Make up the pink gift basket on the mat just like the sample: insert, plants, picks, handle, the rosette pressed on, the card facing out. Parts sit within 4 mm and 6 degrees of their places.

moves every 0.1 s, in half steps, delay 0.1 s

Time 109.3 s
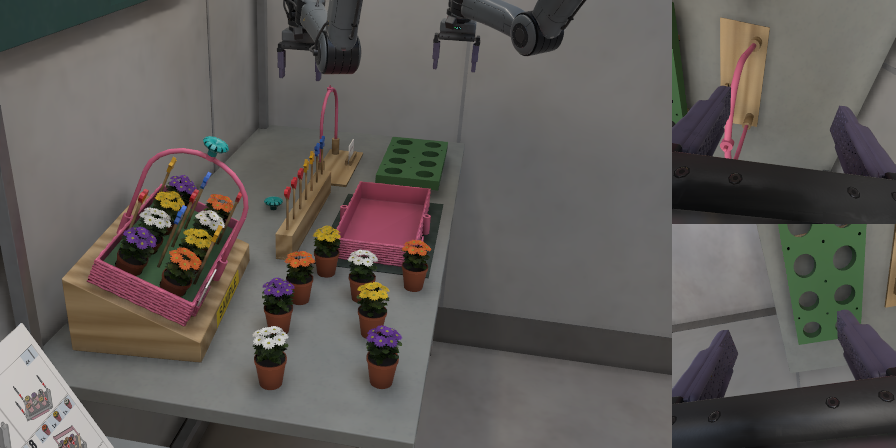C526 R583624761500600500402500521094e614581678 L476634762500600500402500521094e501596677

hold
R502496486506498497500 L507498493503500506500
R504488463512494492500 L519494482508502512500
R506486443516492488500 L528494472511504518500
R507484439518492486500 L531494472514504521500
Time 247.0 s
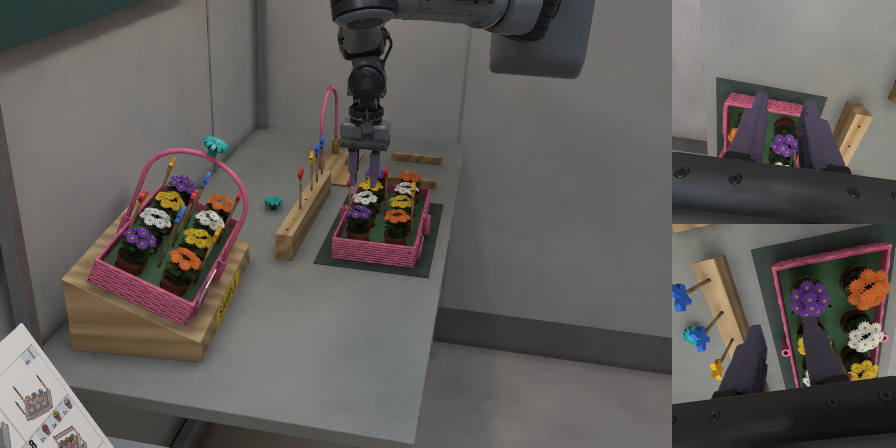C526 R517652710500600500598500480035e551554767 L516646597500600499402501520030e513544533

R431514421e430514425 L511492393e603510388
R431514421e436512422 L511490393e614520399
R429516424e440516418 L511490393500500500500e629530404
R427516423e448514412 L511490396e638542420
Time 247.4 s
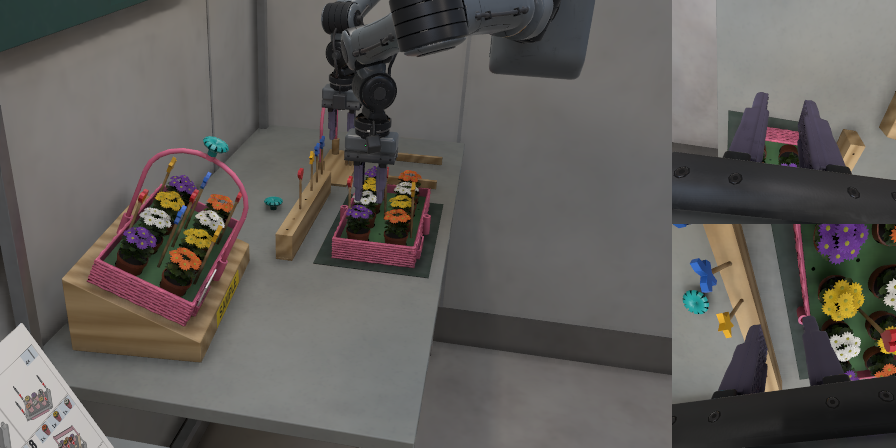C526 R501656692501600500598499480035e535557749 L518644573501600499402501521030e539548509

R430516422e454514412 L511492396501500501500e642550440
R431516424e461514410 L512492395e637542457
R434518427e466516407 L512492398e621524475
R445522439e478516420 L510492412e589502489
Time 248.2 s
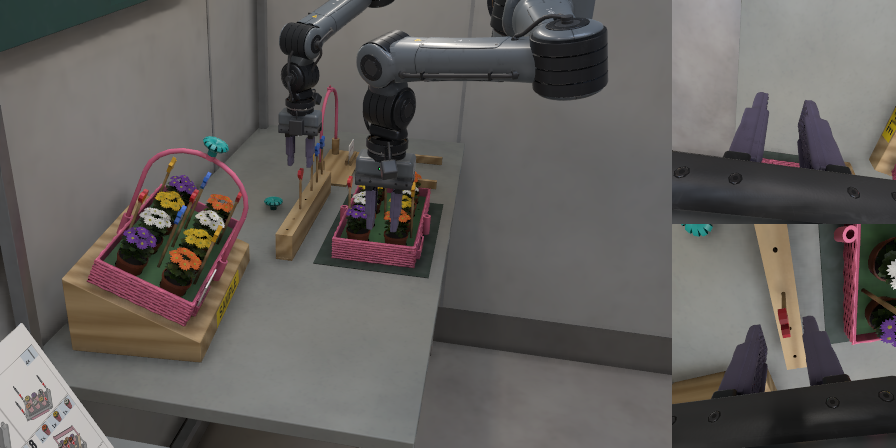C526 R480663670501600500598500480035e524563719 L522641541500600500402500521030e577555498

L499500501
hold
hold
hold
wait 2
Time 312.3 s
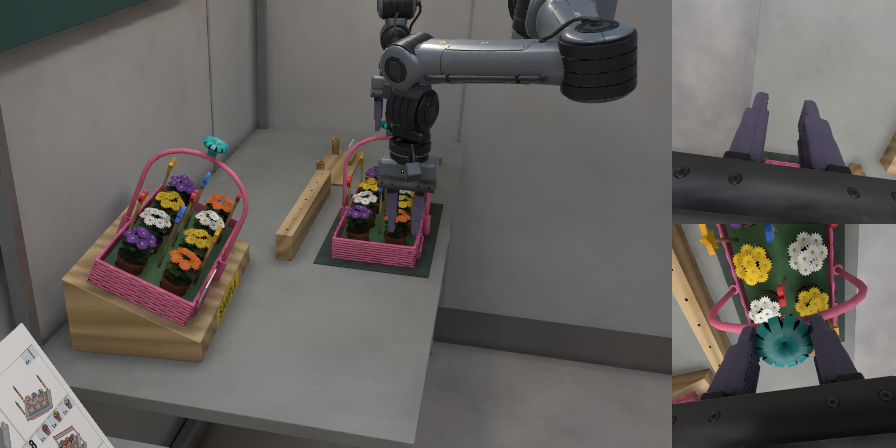C526 R534641674500600500598500479048e542539739 L531641539500600500402500521030e586556496

R500506500
R500514500
R500514500
R501518501
hold
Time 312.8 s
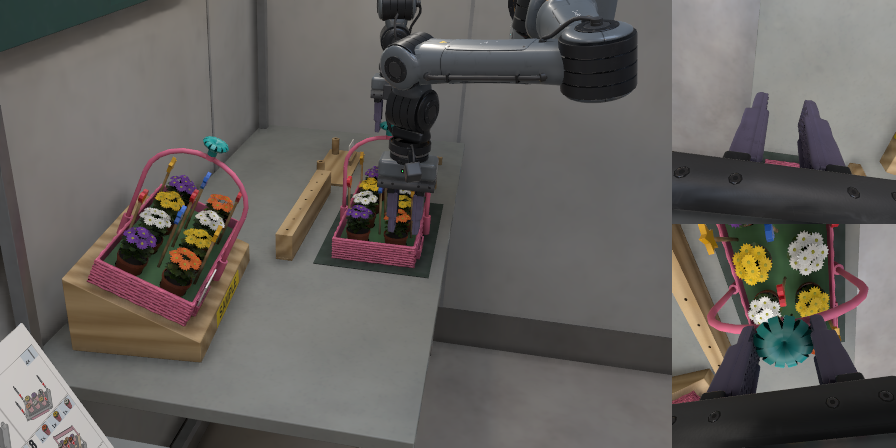C526 R534641674500600500598500479048e541540739 L531641539500600500402500521030e586555496

hold
R501510501
R501504501
R501498501
R501492501
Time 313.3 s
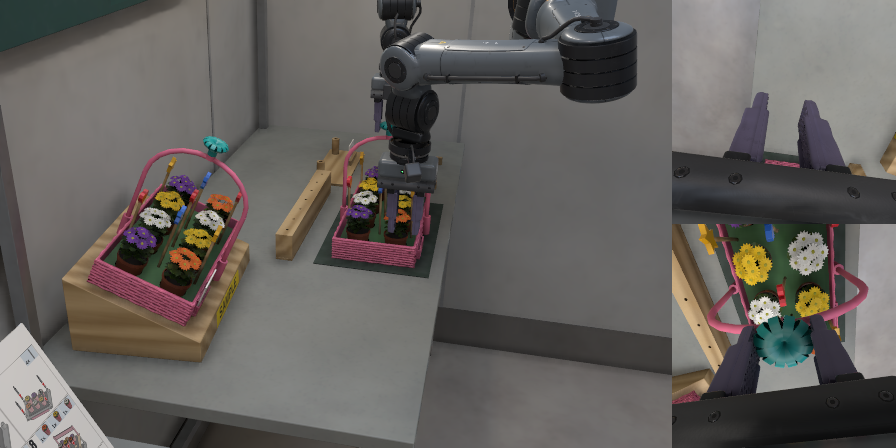C526 R534641674500600500598500479048e541540739 L531641539500600500402500521030e586556496

R500492500e501486499
hold
hold
hold
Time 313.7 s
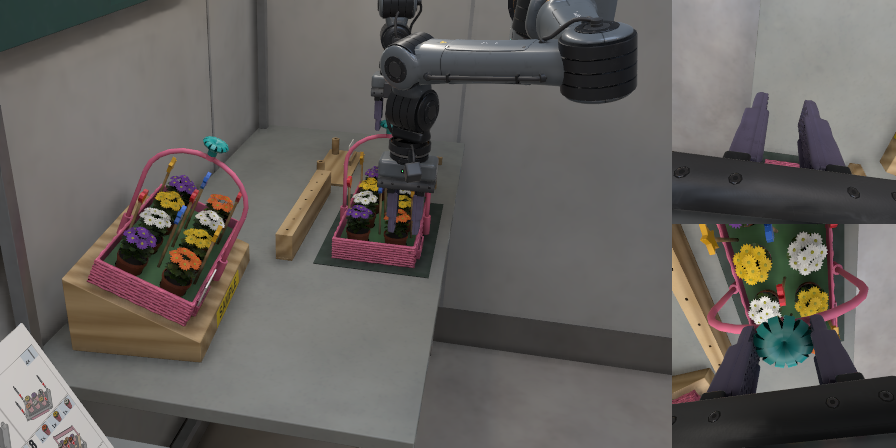C526 R534640674500600500598500479048e542538739 L531641539500600500402500521030e586556496

R500504500
R500508500
R500508500
hold
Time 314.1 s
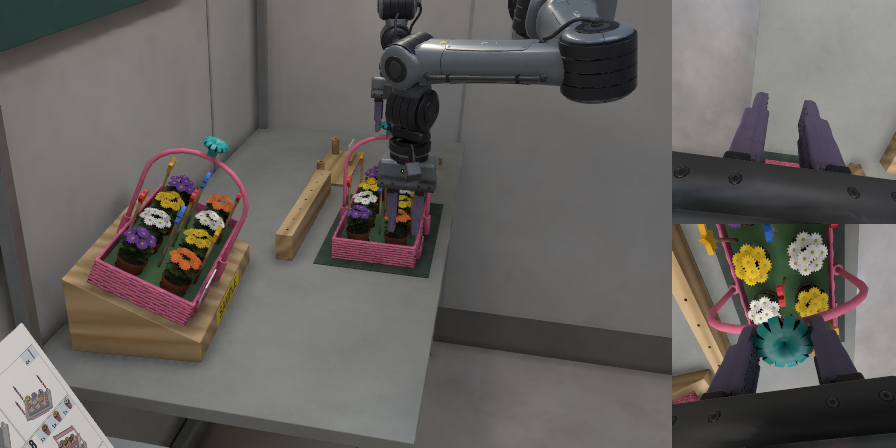C526 R534641674500600500598500479048e541539739 L531641539500600500402500521030e586556496

hold
R499502501500500500517
hold
hold
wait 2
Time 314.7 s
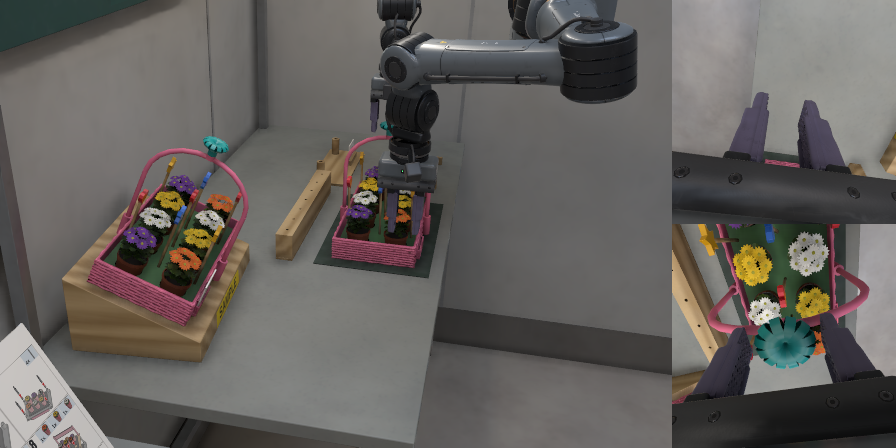C526 R534642674500600500598500479065e541539739 L531641539500600500402500521030e586556496

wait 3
R501464499
R500428500
R496410513
R495416526501500499500e535428521
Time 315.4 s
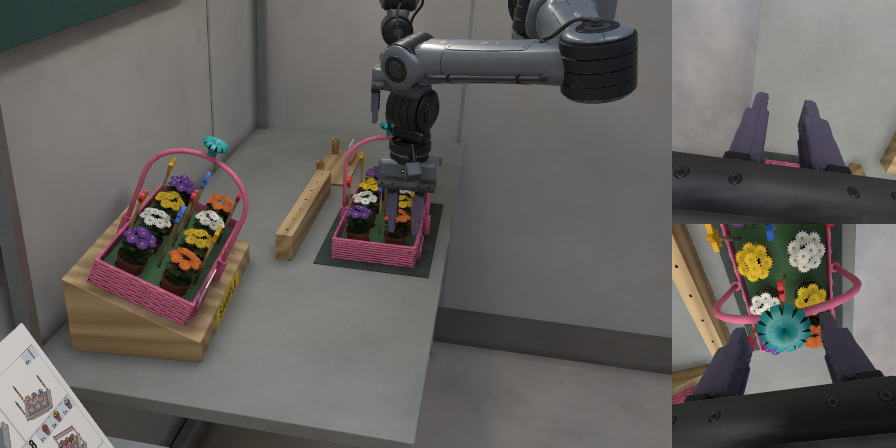C526 R534631674500600500598500479065e545531742 L531641539500600500402500521030e586556496

R491466557504500498500e537444528
R485522584504500498500e535490548
R485550597506500497500
R483554598507500498465
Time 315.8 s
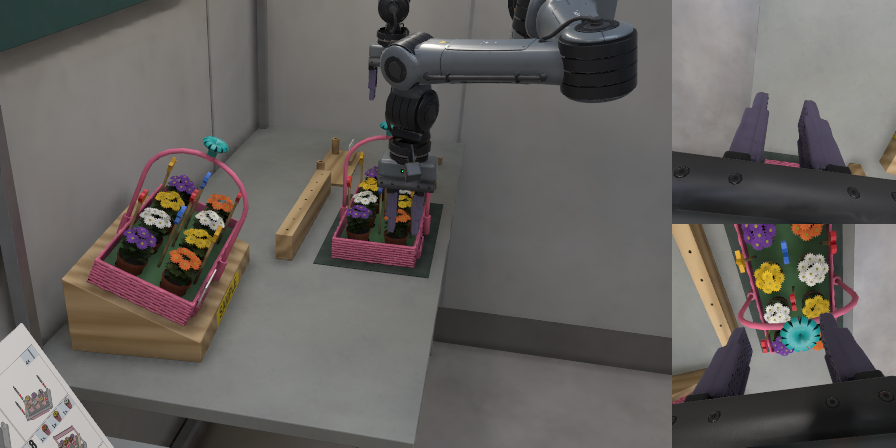C526 R531628688501600502598500479065e552526751 L531641539500600500402500521030e586556496

R483554596506500500500
R483554596506500500500
R483554596507500498500e526524537
R483554596508500500500e524534533
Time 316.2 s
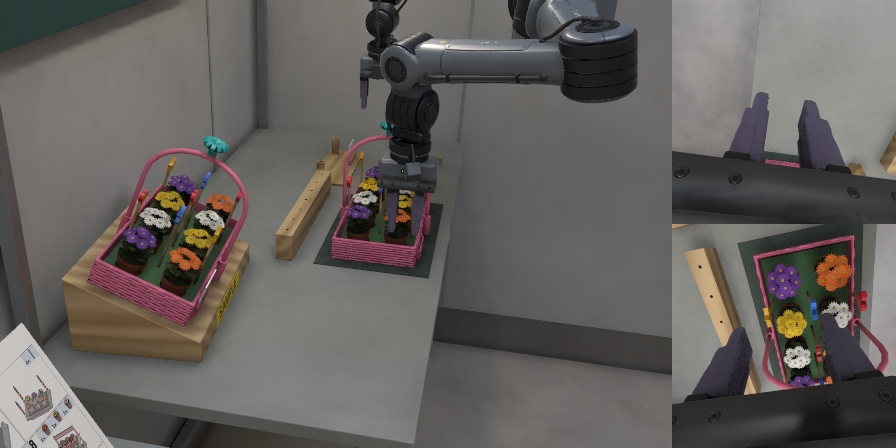C526 R528640710502600506598499479062e559533761 L531641539500600500402500521030e586556496

R483554596507500501500e529546537
R485554597506500500500e530554535
R482552597507500498500e527550530
R482554594508500500500e525550526
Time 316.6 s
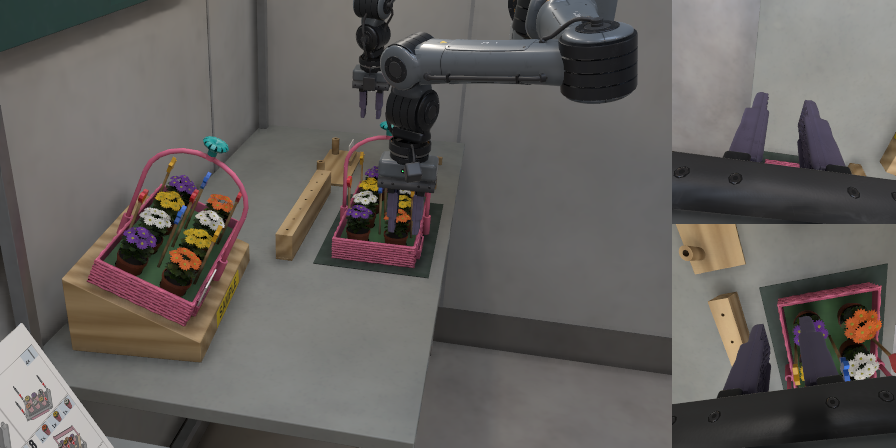C526 R524652731503599511598499479030e565544768 L531641539500600500402500521030e586556496

R483554596507500501500e522546520
R483554596506500500500e519540518
R482552594506500500500e517542511
R484552594507500498500e509542505
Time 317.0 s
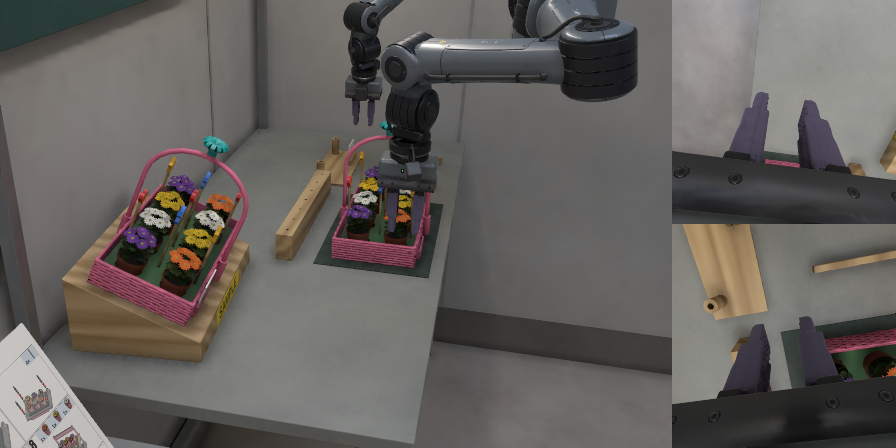C526 R520664752504599516598499480030e569554772 L531641539500600500402500521030e586555496

R483554596507500501500e504540501
R482554594507500501500e504542498
R482552594506500500500
R481552589506500500500
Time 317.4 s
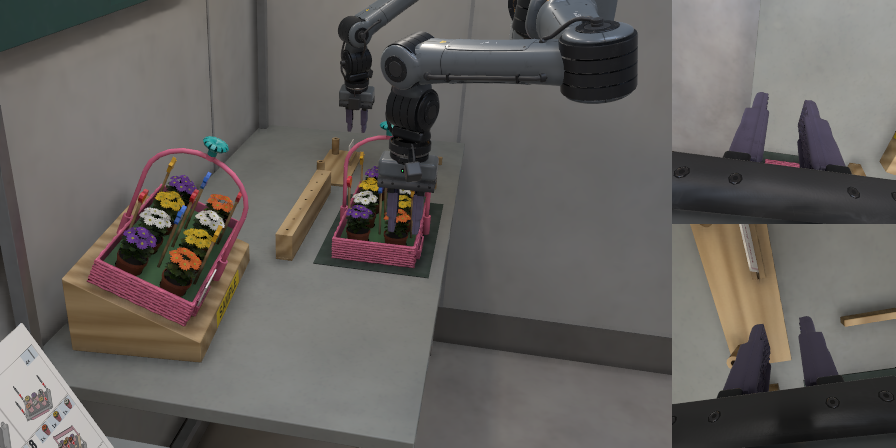C526 R517676774505598521598499479030e569563771 L531641539500600500402500521030e586556496

R484542574
R487532556
R491516530501500501500
R498504509
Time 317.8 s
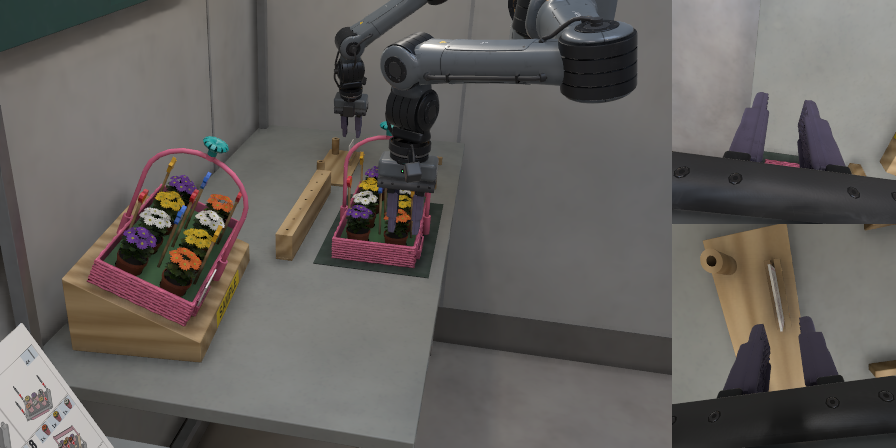C526 R514684789505597523598499479030e566569768 L531641539500600500402500521030e586556496

hold
hold
hold
R497526500501500501500
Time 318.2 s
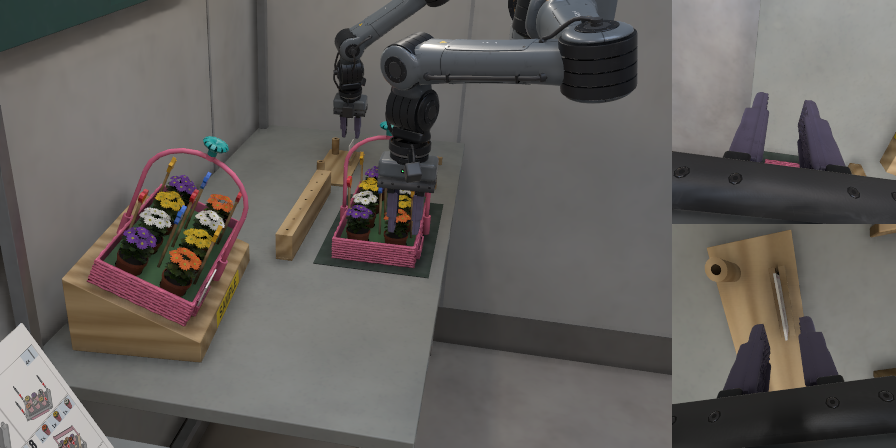C526 R514684789505597523598500479030e567569768 L531641539500600500402500521030e586556496

R497550500
R500554497
R499542499
R499524501
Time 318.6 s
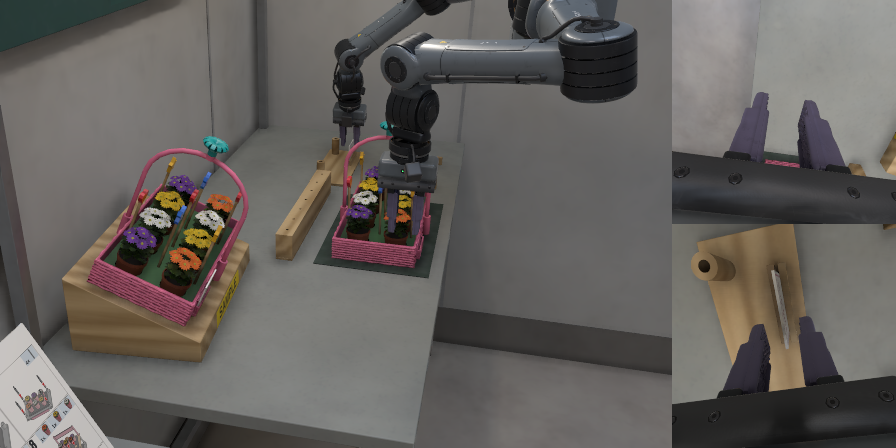C526 R514694789505597524598500479030e564576763 L531641539500600500402500521030e586556496

hold
R500500500
R500500500500500500470
hold
hold
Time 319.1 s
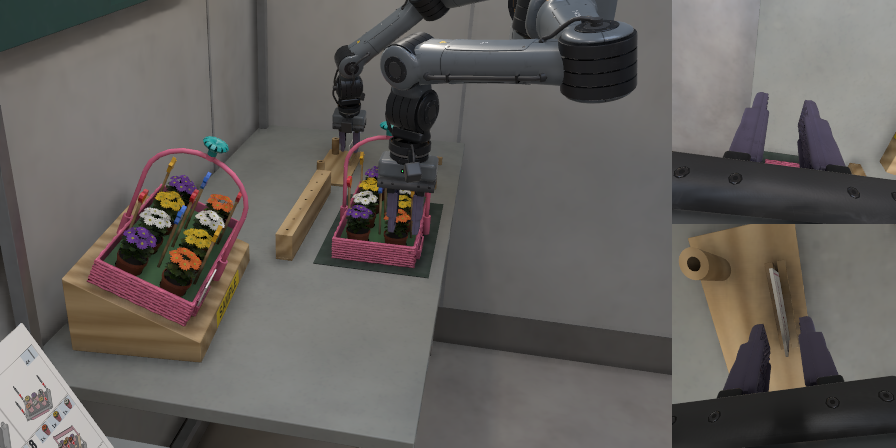C526 R514696789505597524598500479030e563577763 L531641539500600500402500521030e586556496

hold
hold
hold
R500496500
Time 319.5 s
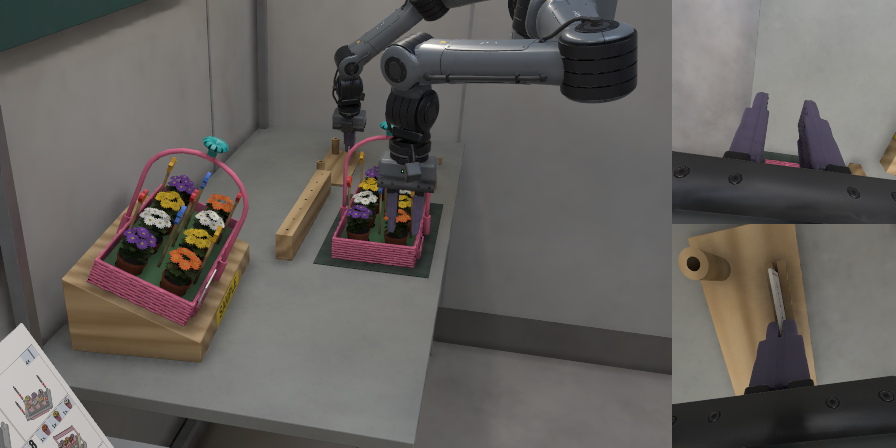C526 R514696789505597524598500479001e564577763 L531641539500600500402500521030e586556496

R500476500
R499452501
R497434503
R500430500
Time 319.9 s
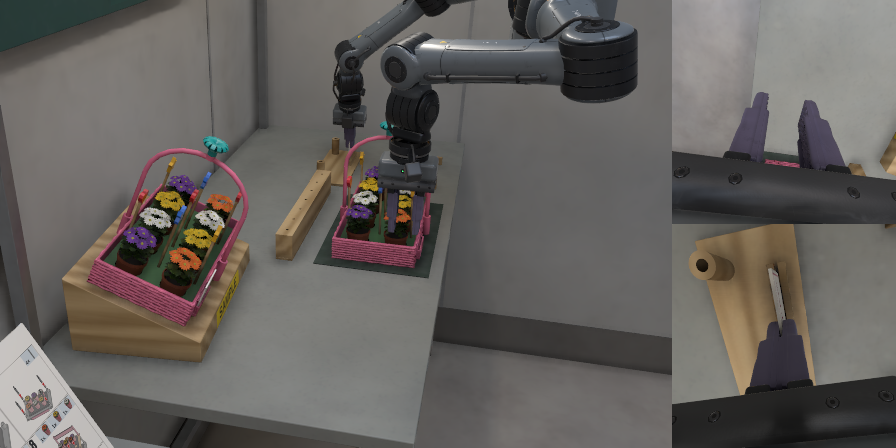C526 R514688789505597524598501479001e566571767 L531641539500600500402500521030e586556496

R501456499
R501486499
hold
hold
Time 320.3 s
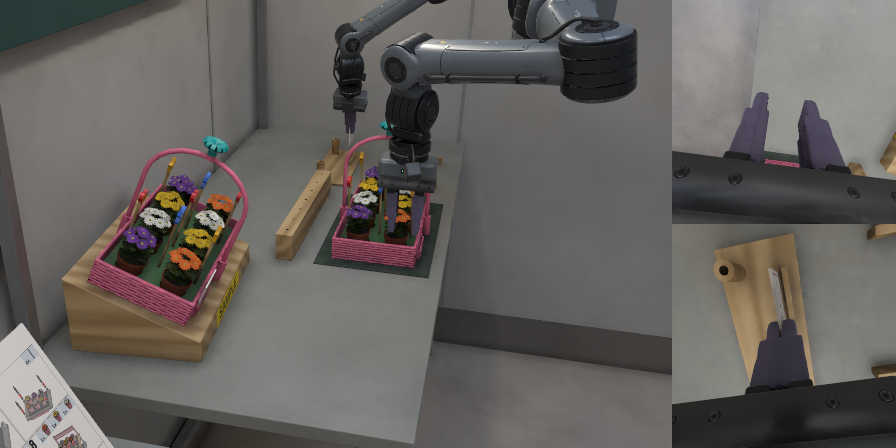C526 R514681789505597524598500479001e568567770 L531641539500600500402500521030e586556496

R523498475
R549496450
R566496433
R573494426
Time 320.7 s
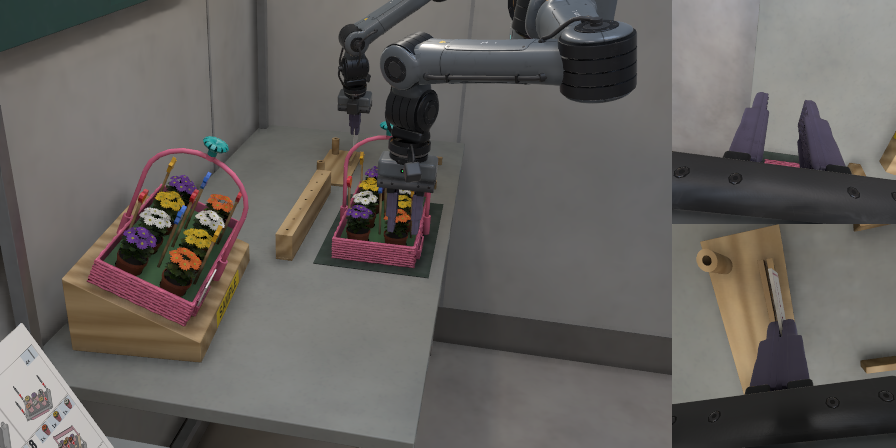C526 R521680782505597524598501479001e575565774 L531641539500600500402500521030e586556496

R576494423e539490522
R576494423499500499500e530490517
R574494422e526498513
R574494422e520500510
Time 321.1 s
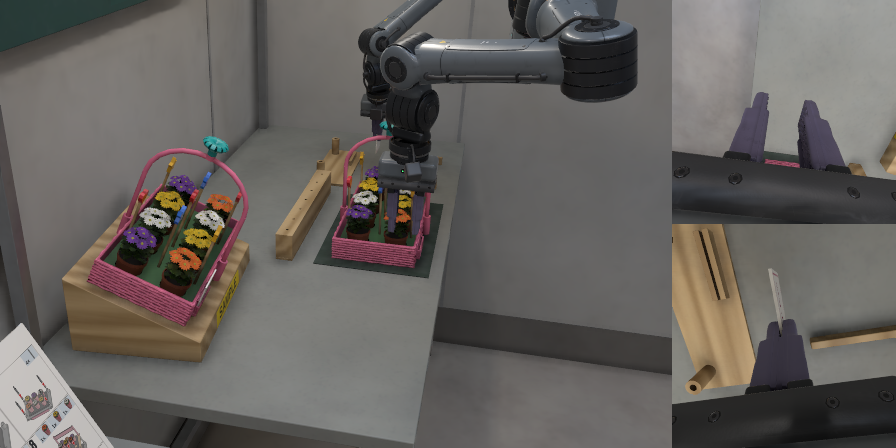C526 R537678764504597524598501480001e582563778 L531641539500600500402500521030e586556496

R574496422497500500500e513504504
R574496422e507508501
R574494419e496512496
R570494415
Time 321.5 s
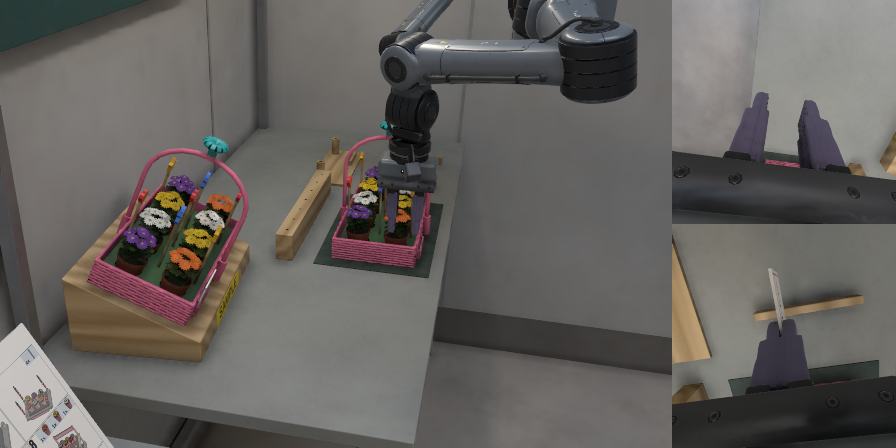C526 R554677747504597523598501479001e584565779 L531641539500600500402500521030e586556496

R565494414
R561494412499500499500
R557494408
R552494404499502499500e421534441
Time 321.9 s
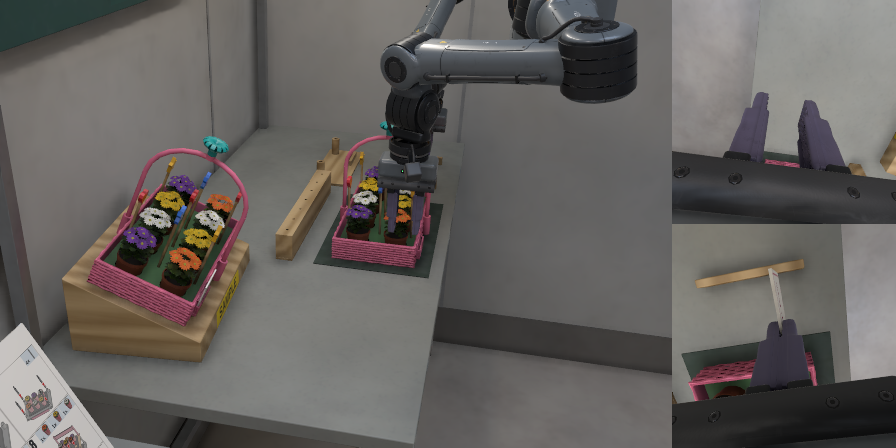C526 R568676727504597522598501480001e574571773 L531641539500600500402500521030e586556496

R544494399e393522416
R536494398e373510381
R529494397500500500500e373498357
R522492396e391490341
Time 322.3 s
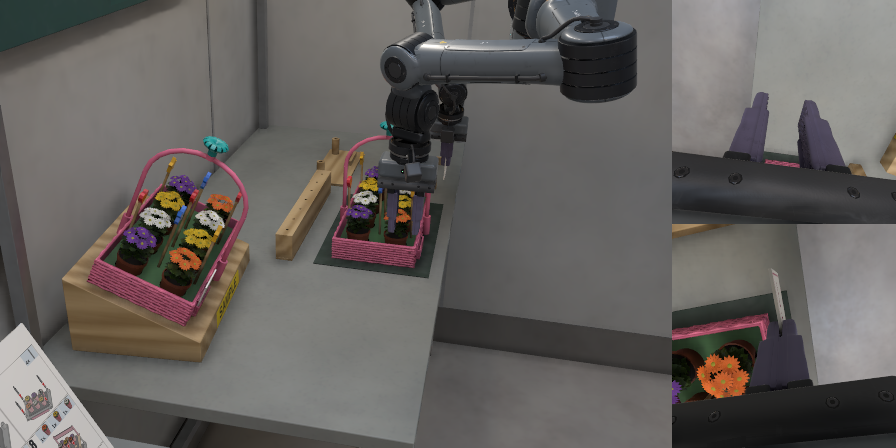C526 R577674705504598521598500479001e549574748 L531641539500600500402500521030e586556496

R514492393499500499500e416486340
R508494391e442486347
R501494390e459478355
R494492391e477484376
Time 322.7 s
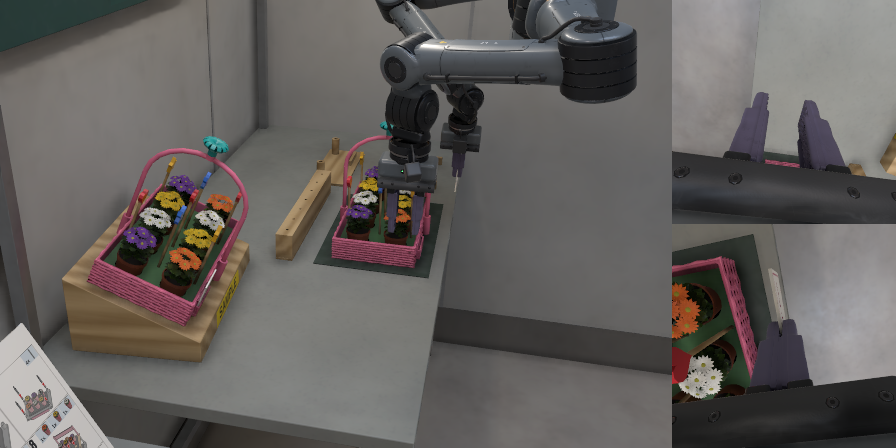C526 R580673682504598521598500479001e534571713 L531641539500600500402500521030e586555496

R488492392497500500500e493496401
R484494393
R473494396
R461494400
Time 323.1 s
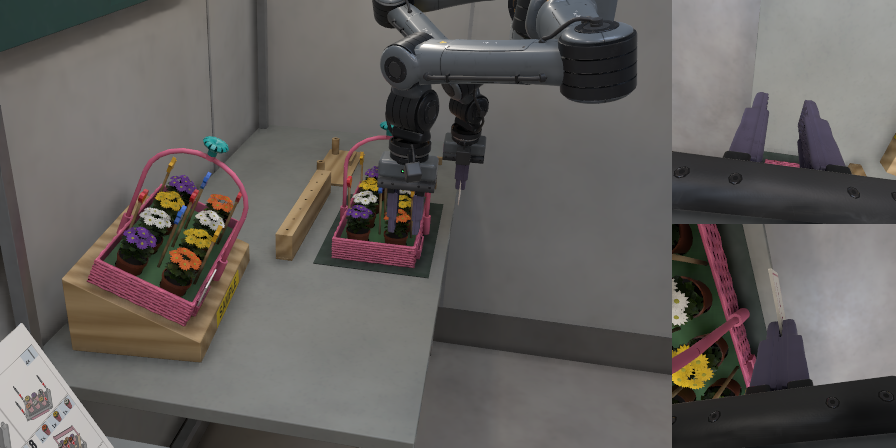C526 R576671658504598520598500479001e534571693 L531641539500600500402500521030e586556496

R445496409
R430500422497500500500
R418516444
R416536464
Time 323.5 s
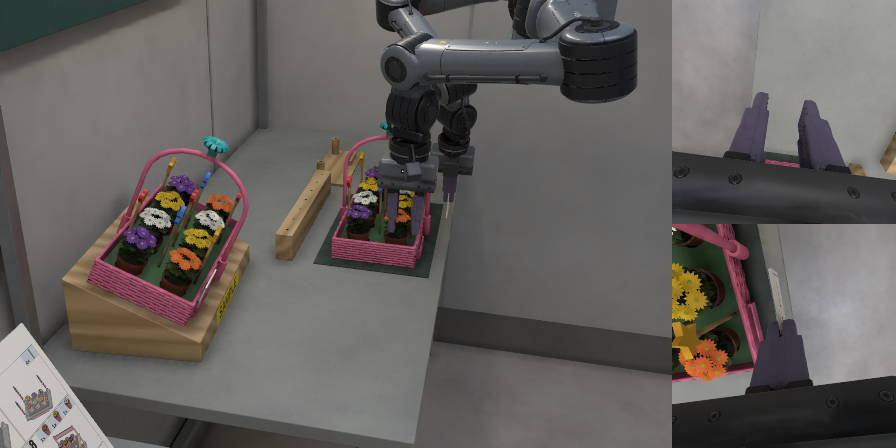C526 R563671639505598519598499479001e535570684 L531641539500600500402500521030e586556496

R441550484
R471550496
R492534500
R497512500
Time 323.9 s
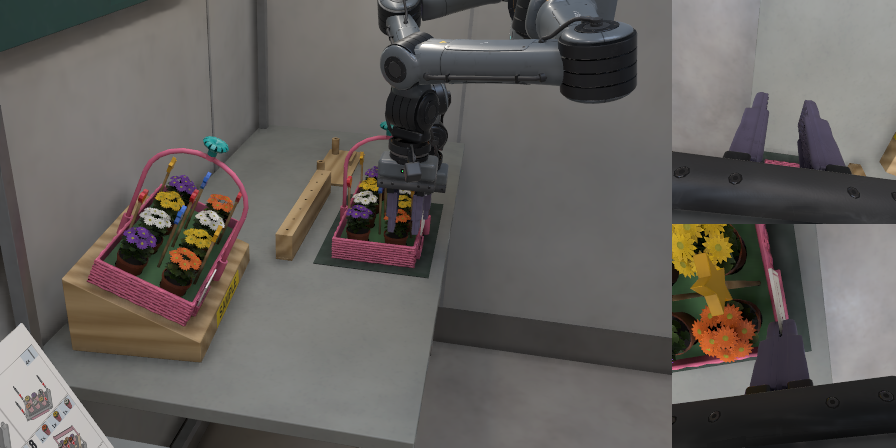C526 R552681636505598519598499479001e536574683 L531641539500600500402500521030e586556496

hold
hold
hold
R501510499
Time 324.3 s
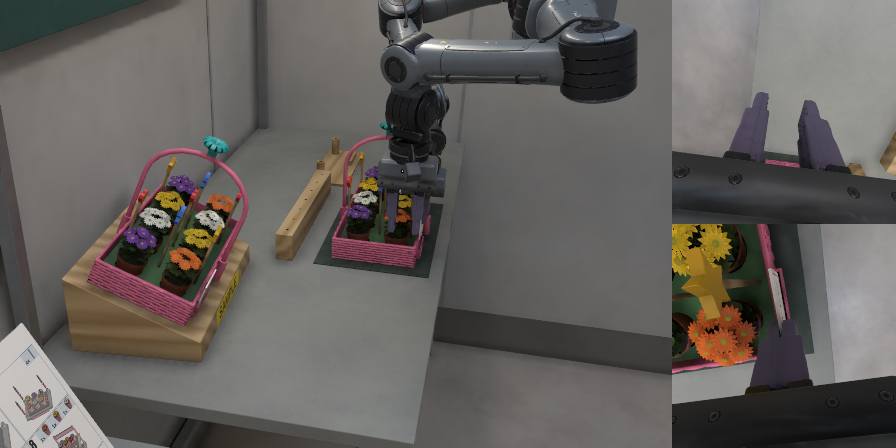C526 R552682636504598519598500479001e536574683 L531641539500600500402500521030e586556496

R503520497
R501524499e508526497
R497522500e507526507
R497516506e506524508
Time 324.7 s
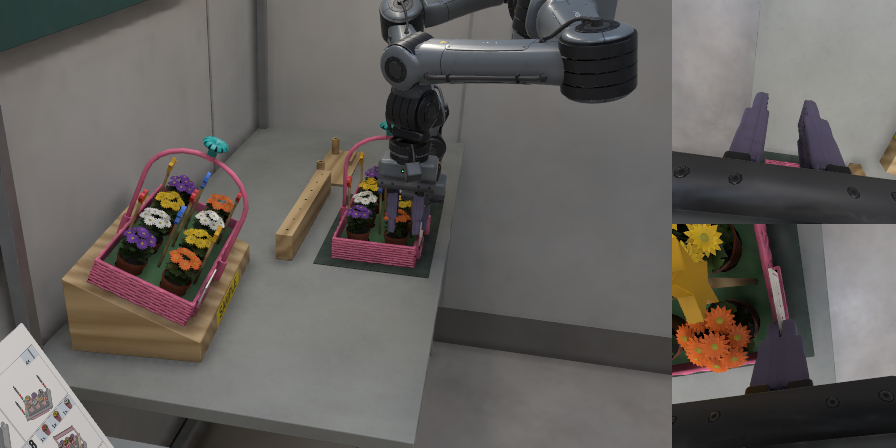C526 R552686635505598519598500479001e538579683 L531641539500600500402500521030e586556496

R499514507e505520510
R502514504e504516504
R501514501
R500510500
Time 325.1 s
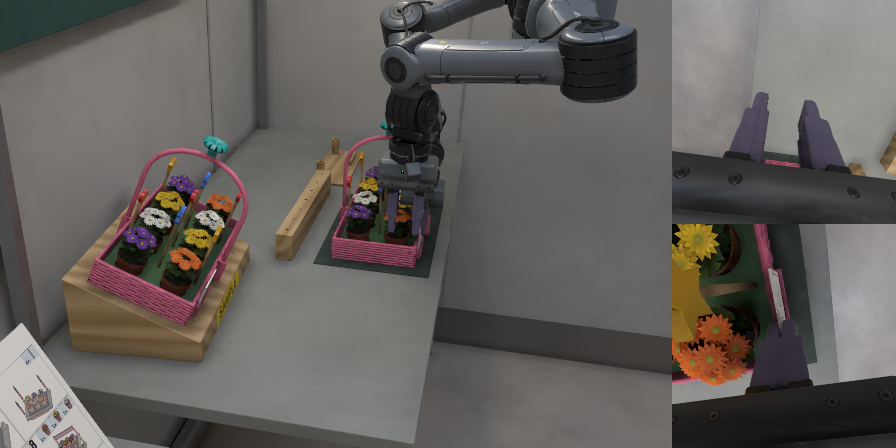C526 R552689636504598519598500479001e539582684 L531641539500600500402500521030e586556496

hold
hold
hold
R501504499503502500500
R500508497506502497500
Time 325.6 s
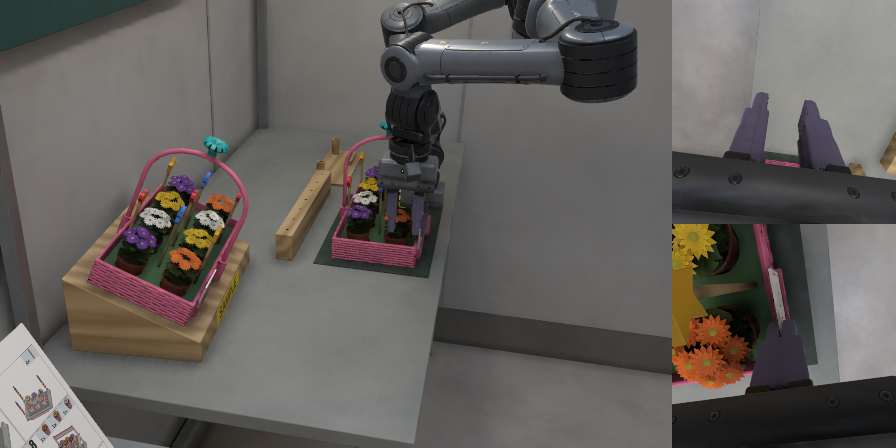C526 R552690636504598519598500479001e539583683 L531641539500600500402500521030e586556496

R500508497506500497500
R500508497506500497500
hold
hold
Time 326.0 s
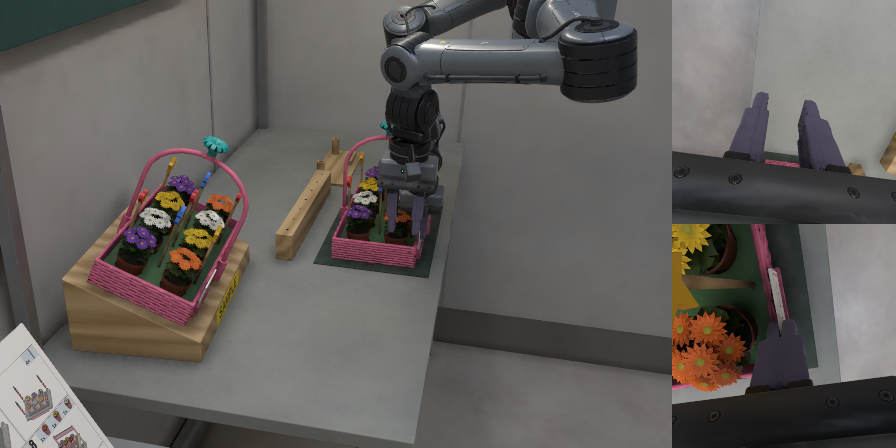C526 R552692636507597523598498478001e541584680 L531641539500600500402500521030e586556496

hold
R501500499500500500514
R500500500500500500509
hold
hold
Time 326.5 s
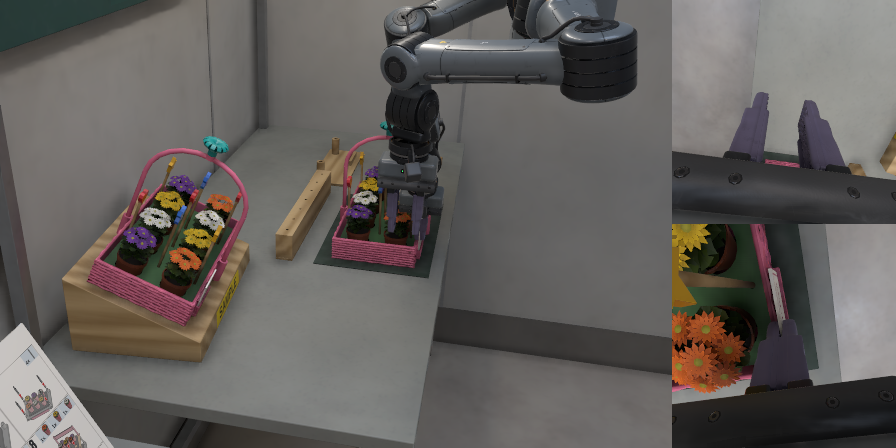C526 R552692636507597523598498478002e541584680 L531641539500600500402500521030e586556496

hold
hold
hold
hold
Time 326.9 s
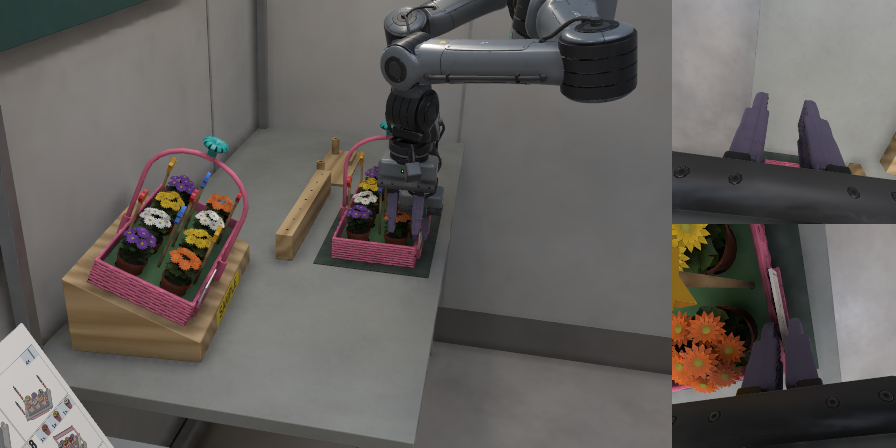C526 R552692636507597523598498478010e541584680 L531641539500600500402500521030e586556496

R501466499
R504430498
R507406498497500500500e475444518
R514396497496500502500e474418511
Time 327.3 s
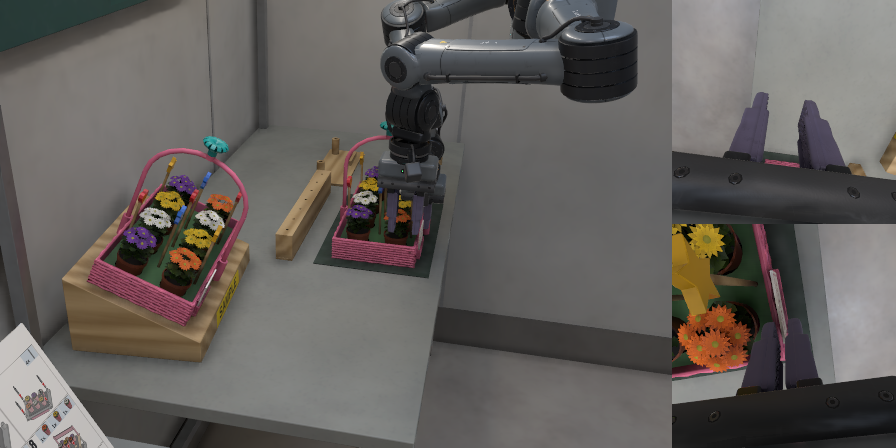C526 R553679635507597522598498478010e537577682 L531641539500600500402500521030e586556496

R524394495493500502500e476398505
R532396491490500502520e482398511
R538398491486500503500e488402510
R542400490485500505500e494406513
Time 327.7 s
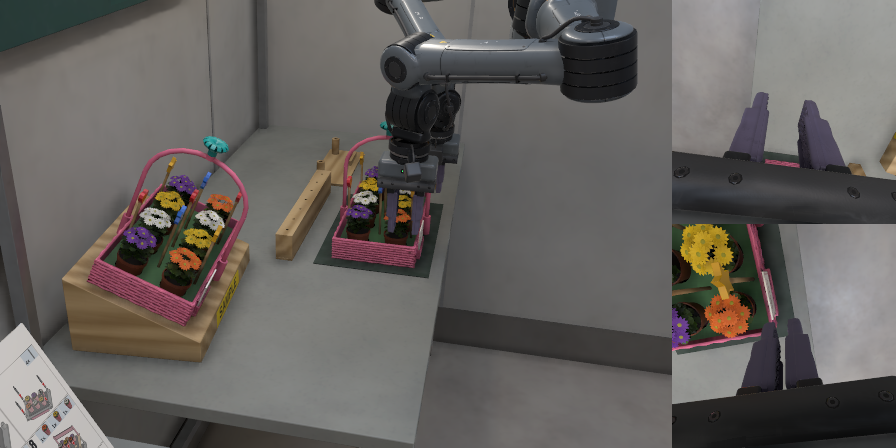C526 R559656633504599514598499478010e533555684 L531641539500600500402500521030e586555496

R543402488483500504500e501410514
R545406487483498504500e506416511
R539420490487498502500e508438510
R529438492492500500500e509448505
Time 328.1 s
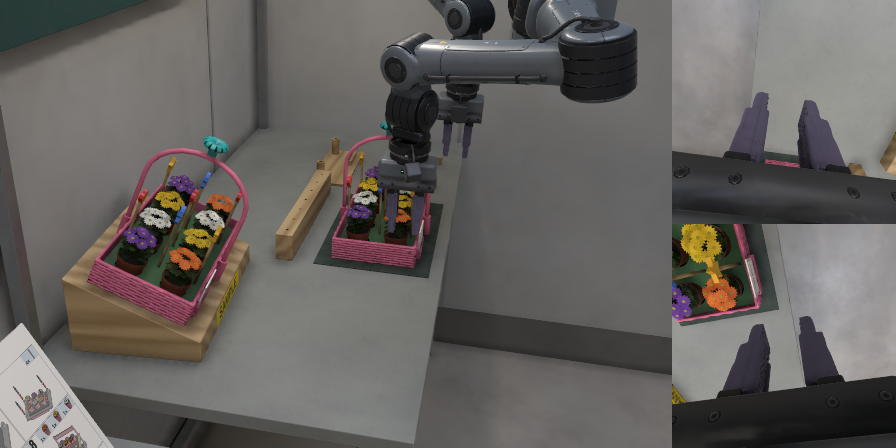C526 R569635631500600502598500480030e534537687 L531641539500600500402500521030e586556496

R515466495e507466501
hold
R501500499500500500500
hold
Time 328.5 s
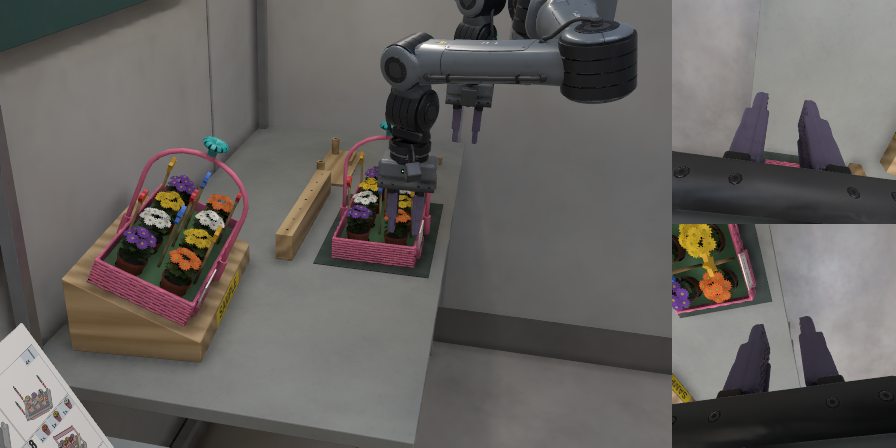C526 R571631630500600500598500479030e535533687 L531641539500600500402500521030e586556496

hold
hold
hold
hold
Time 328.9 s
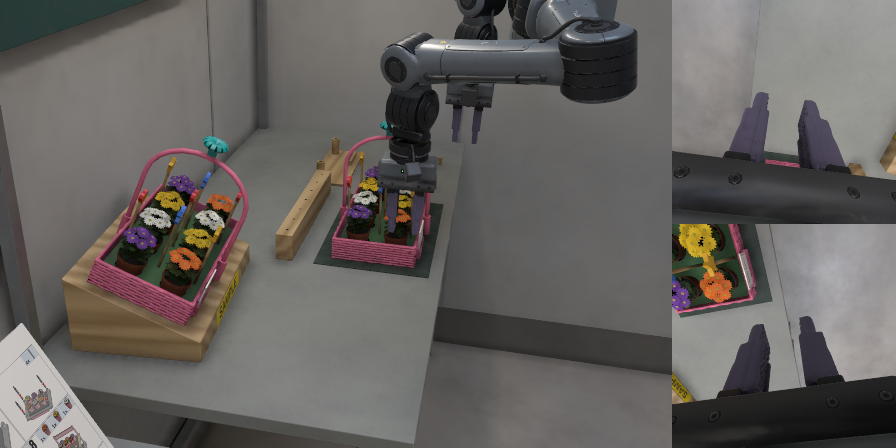C526 R571631630500600500598500479030e535533687 L531641539500600500402500521030e586556496

hold
hold
hold
hold
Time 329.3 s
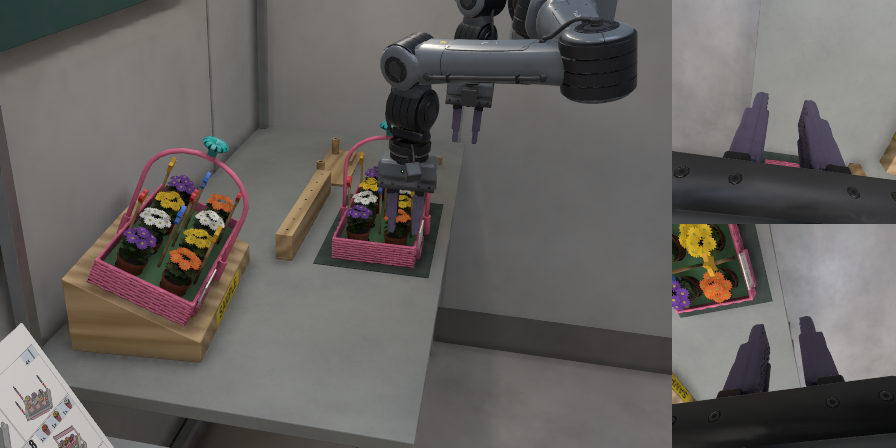C526 R571631630500600500598500479030e535533687 L531641539500600500402500521030e586556496

done
